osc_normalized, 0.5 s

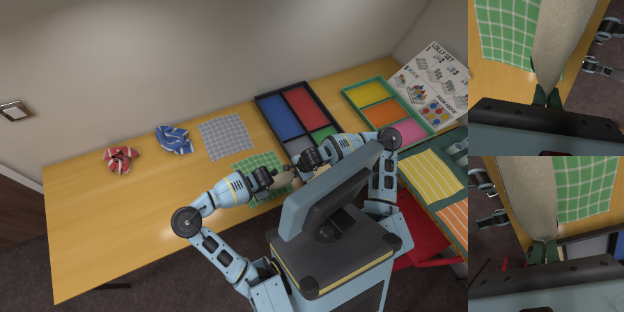R 421 -119 915, 10 0 -99, 99 0 10, 5. L 421 99 917, 10 0 -99, -99 0 -10, 5. Base. Camera 146 362 1943, 41 -22 -89, -40 -91 4

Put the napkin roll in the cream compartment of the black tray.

[0.000, 0.000, 0.000, 0.000, 0.000, 0.000, 0.91, 0.000, 0.000, 0.000, 0.000, 0.000, 0.000, 0.91, -0.006, -0.067, 0.000]
